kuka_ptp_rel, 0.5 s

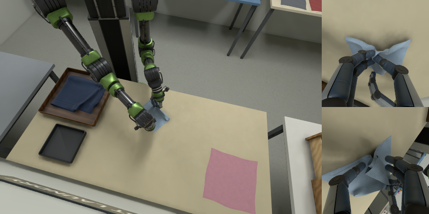R joints -39 48 37 12 -80 -162, 481 199 41, -65 -6 -76, -68 -39 62, 44, tips 0 -31 146, 12 30 146, -12 30 146. L joints 4 -15 132 -13 -79 -154, 414 262 76, 4 -7 -100, 86 51 0, 0, tips 0 4 143, 12 -8 144, -12 -7 146. Torso joints 607. Base. Camera 922 214 1016, -46 7 -88, 9 100 3

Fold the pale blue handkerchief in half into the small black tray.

R: PTP_REL {A1 0.49, A2 1.40, A3 -3.94, A4 2.84, A5 -0.36, A6 0.99}
R: GRIP(43.8)
